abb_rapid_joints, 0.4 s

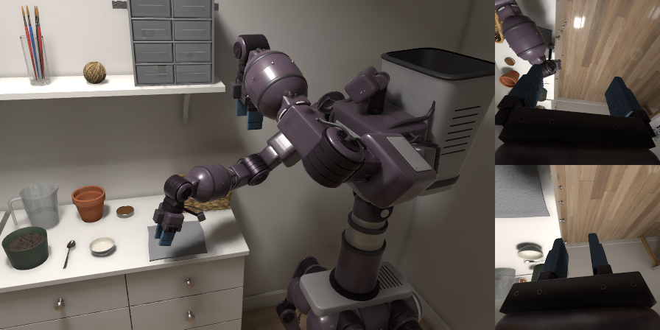R joints 59 8 -23 60 26 -83 20, 759 -21 924, 33 14 -93, -24 97 7, 33. L joints 103 48 -50 97 -71 115 -101, 524 75 1347, 0 0 -100, 0 100 0, 94. Torso joints 252. Camera 801 987 1686, -26 -86 -45, -96 27 4
T_ROB_R: MoveAbsJ [59.1,7.6,-22.6,59.9,25.6,-82.6,19.6], vmax, fine, tool0;
T_ROB_R: g_MoveTo 32.9;
T_ROB_L: MoveAbsJ [102.5,47.8,-49.7,97.4,-70.6,115.2,-101.1], vmax, fine, tool0;
T_ROB_L: g_MoveTo 94.0;
Set_torso [252.3];

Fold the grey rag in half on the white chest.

T_ROB_R: MoveAbsJ [57.4,7.3,-23.8,56.5,23.1,-100.0,29.9], vmax, fine, tool0;
